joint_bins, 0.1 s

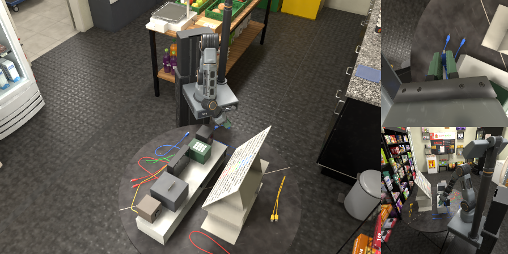R joints 18 12 139 62 45 39, 389 14 220, 25 57 -78, 94 -34 6, 12. Torso joints 520. Base. Camera 1545 -642 1535, -66 24 -72, 33 94 1

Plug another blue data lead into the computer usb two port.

128 128 128 128 128 128 1 128 128 128 128
